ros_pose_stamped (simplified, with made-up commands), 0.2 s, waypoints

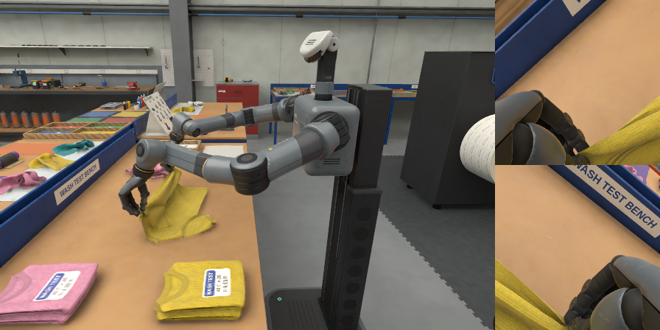R 653 -218 109, -21 2 -98, 97 -7 -22, 0, tips 16 48 120, 24 54 124, 6 58 125, -13 51 121. L 688 155 108, -21 2 -98, -97 7 21, 0, tips 19 -44 121, 25 -59 125, 6 -56 124, -13 -51 121. Base. Camera 375 1086 606, -5 -94 -35, -100 5 1
right_pose: {position: {x: 0.6534, y: -0.2180, z: 0.1085}, orientation: {x: -0.728, y: -0.677, z: 0.071, w: 0.081}}
right_gripper: {position: 0.0000}
right_thumb: {thumb_x: 0.0164, thumb_y: 0.0478, thumb_z: 0.1198}
right_index: {index_x: 0.0241, index_y: 0.0540, index_z: 0.1236}
right_middle: {middle_x: 0.0056, middle_y: 0.0583, middle_z: 0.1249}
right_ring: {ring_x: -0.0129, ring_y: 0.0513, ring_z: 0.1211}
left_pose: {position: {x: 0.6882, y: 0.1550, z: 0.1076}, orientation: {x: 0.676, y: -0.729, z: -0.079, w: 0.074}}
left_gripper: {position: 0.0000}
left_thumb: {thumb_x: 0.0186, thumb_y: -0.0436, thumb_z: 0.1212}
left_index: {index_x: 0.0246, index_y: -0.0594, index_z: 0.1251}
left_middle: {middle_x: 0.0056, middle_y: -0.0561, middle_z: 0.1245}
left_ring: {ring_x: -0.0129, ring_y: -0.0513, ring_z: 0.1211}
base: {forward: 0.0000, left: 0.0000, turn_left: 0.000}

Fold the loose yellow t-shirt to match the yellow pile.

right_pose: {position: {x: 0.6743, y: -0.2209, z: 0.0882}, orientation: {x: -0.732, y: -0.674, z: 0.066, w: 0.074}}
right_thumb: {thumb_x: 0.0205, thumb_y: 0.0677, thumb_z: 0.1088}
right_index: {index_x: 0.0235, index_y: 0.0398, index_z: 0.1170}
right_middle: {middle_x: 0.0056, middle_y: 0.0474, middle_z: 0.1195}
right_ring: {ring_x: -0.0131, ring_y: 0.0516, ring_z: 0.1211}
left_pose: {position: {x: 0.7089, y: 0.1530, z: 0.0873}, orientation: {x: 0.676, y: -0.730, z: -0.071, w: 0.068}}
left_thumb: {thumb_x: 0.0216, thumb_y: -0.0686, thumb_z: 0.1081}
left_index: {index_x: 0.0226, index_y: -0.0390, index_z: 0.1165}
left_middle: {middle_x: 0.0056, middle_y: -0.0464, middle_z: 0.1195}
left_ring: {ring_x: -0.0131, ring_y: -0.0520, ring_z: 0.1211}
base: {forward: 0.0001, left: 0.0000, turn_left: 0.000}
